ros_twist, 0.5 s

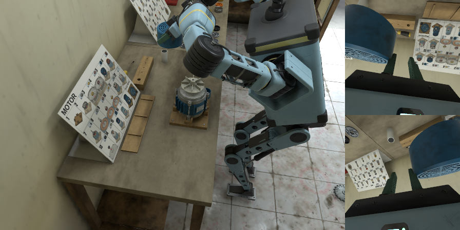R 519 -86 290, 70 -11 -71, 14 99 -1, 33. L 541 86 291, 70 -6 -71, 10 99 2, 33. Base. Camera 234 1062 927, 17 -65 -74, -97 -26 1

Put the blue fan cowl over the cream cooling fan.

right_twist: {linear: {x: 0.000, y: 0.000, z: 0.000}, angular: {x: 0.00, y: 0.00, z: 0.00}}
right_gripper: {position: 0.037}
left_twist: {linear: {x: 0.000, y: 0.000, z: 0.000}, angular: {x: 0.00, y: 0.00, z: 0.00}}
left_gripper: {position: 0.037}
cmd_vel: {linear: {x: -0.147, y: 0.053}, angular: {z: 0.473}}
